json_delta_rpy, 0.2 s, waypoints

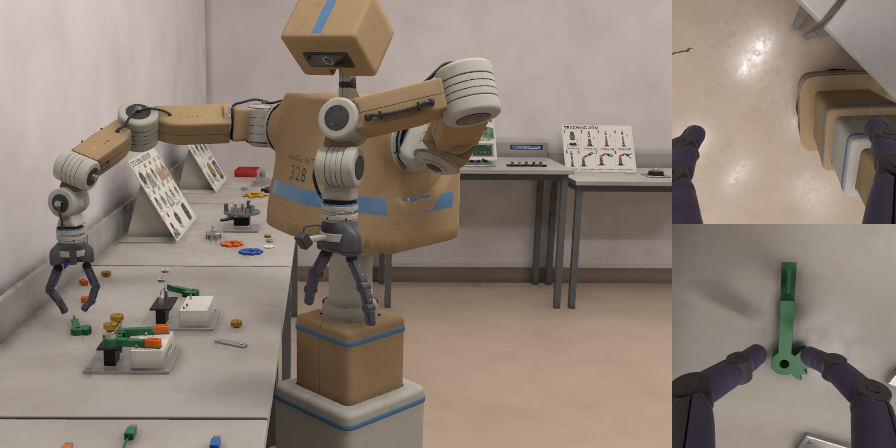R 480 -381 55, 0 0 -100, -93 36 0, 27, tips 0 -22 146, 0 21 147. L 352 337 192, 0 0 -100, 0 -100 0, 126, tips 0 75 146, 0 -74 147. Base. Camera 1274 1330 602, -66 -72 -20, -74 68 1

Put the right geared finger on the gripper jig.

{"right": {"position": {"x": -0.3, "y": 0.5, "z": -3.0}, "thumb": {"thumb_x": 0.0, "thumb_y": -0.3, "thumb_z": -0.2}, "index": {"index_x": 0.0, "index_y": -0.2, "index_z": -0.6}}, "left": {"position": {"x": 0.0, "y": -0.1, "z": -0.1}, "rotation": {"roll": 0.0, "pitch": -0.1, "yaw": 0.0}}}
